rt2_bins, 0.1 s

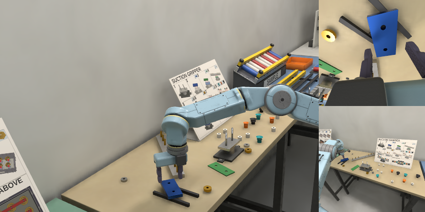R 645 380 64, 0 0 -100, 64 77 0, 59. Base. Camera 28 1300 715, 56 -76 -34, -81 -58 -5

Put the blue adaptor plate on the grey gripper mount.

0 128 127 124 128 128 128 46 128 128 128
